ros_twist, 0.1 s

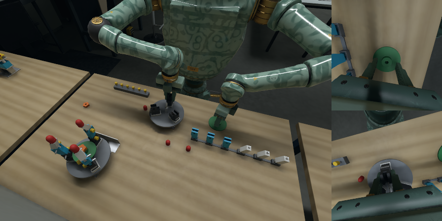R 363 -51 92, 0 0 -100, -1 100 0, 23. L 365 190 33, 0 0 -100, -97 23 0, 50. Base. Camera 825 109 615, -58 -23 -79, -35 94 -2

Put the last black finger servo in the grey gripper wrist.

right_twist: {linear: {x: -0.001, y: 0.004, z: -0.021}, angular: {x: 0.00, y: 0.00, z: 0.00}}
right_gripper: {position: 0.000}
left_twist: {linear: {x: 0.002, y: 0.002, z: -0.021}, angular: {x: 0.00, y: 0.03, z: -0.03}}
left_gripper: {position: 0.050}
cmd_vel: {linear: {x: 0.000, y: 0.000}, angular: {z: 0.00}}
